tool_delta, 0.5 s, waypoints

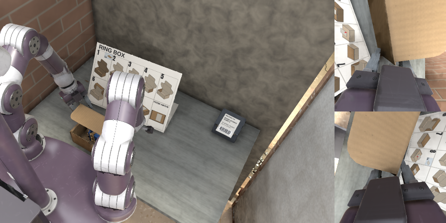R -101 1040 689, -28 87 41, -5 -44 89, 55. L -267 1050 787, 33 94 -13, -74 17 -65, 53. Base. Camera 2056, 7 79 60, 100 -9 0

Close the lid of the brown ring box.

R502495503498498499499 L500503505500499500499
